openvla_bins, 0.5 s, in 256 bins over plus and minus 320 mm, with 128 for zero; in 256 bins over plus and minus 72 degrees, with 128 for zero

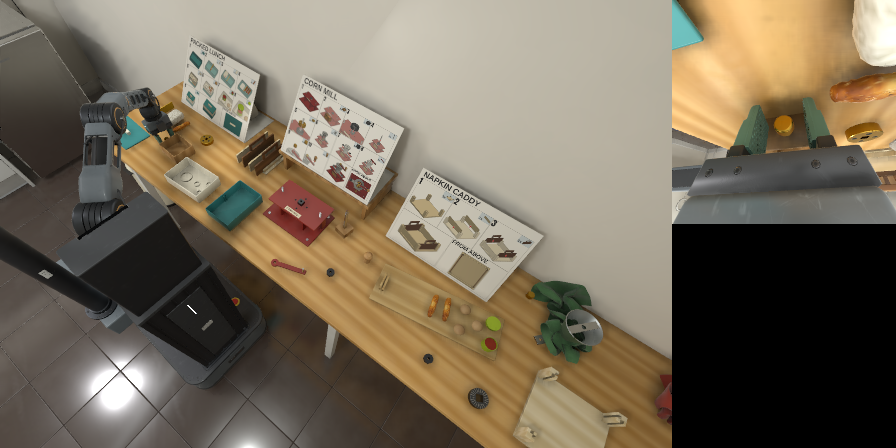R -736 -369 1472, 13 67 73, 69 -59 42, 45. Base. Camera 1121, 5 -52 -85

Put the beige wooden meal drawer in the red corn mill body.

130 129 128 128 128 128 14 128 128 128
